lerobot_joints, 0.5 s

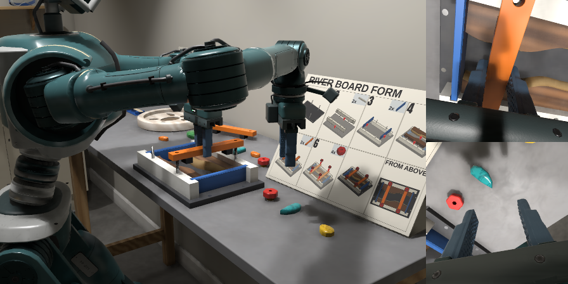R joints 102 40 -98 93 -81 89 -118, 492 -187 141, 0 0 -100, -16 -99 0, 50. L joints 84 21 -82 115 87 -97 114, 350 26 99, 0 0 -100, -36 93 0, 24. Torso joints 386. Base. Camera 163 -1056 456, 18 94 -29, 98 -20 -2
{"right_j1.pos": 102.3, "right_j2.pos": 40.0, "right_j3.pos": -98.4, "right_j4.pos": 93.4, "right_j5.pos": -80.6, "right_j6.pos": 89.2, "right_j7.pos": -118.3, "right_grip.pos": 46, "left_j1.pos": 83.7, "left_j2.pos": 21.5, "left_j3.pos": -82.5, "left_j4.pos": 114.7, "left_j5.pos": 87.0, "left_j6.pos": -97.3, "left_j7.pos": 113.8, "left_grip.pos": 22, "t1.pos": 385.5, "forward.pos": 0.0, "left.pos": 0.0, "turn_left.pos": 0.0}

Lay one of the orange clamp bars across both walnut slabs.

{"right_j1.pos": 102.3, "right_j2.pos": 40.0, "right_j3.pos": -98.4, "right_j4.pos": 93.4, "right_j5.pos": -80.6, "right_j6.pos": 89.2, "right_j7.pos": -118.3, "right_grip.pos": 46, "left_j1.pos": 82.8, "left_j2.pos": 21.4, "left_j3.pos": -83.4, "left_j4.pos": 114.6, "left_j5.pos": 85.7, "left_j6.pos": -96.6, "left_j7.pos": 113.8, "left_grip.pos": 0, "t1.pos": 385.5, "forward.pos": -0.2, "left.pos": 0.0, "turn_left.pos": 0.0}
